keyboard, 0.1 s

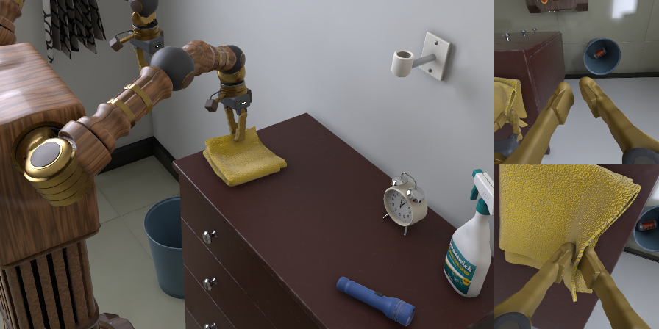R 6 1025 1432, 11 97 -19, -53 22 82, 5. L -229 897 1507, 0 100 -1, -73 1 68, 10. Camera 1943, 2 62 79, 100 -3 0

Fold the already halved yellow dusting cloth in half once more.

R> a1 f6 w2 i1 z15
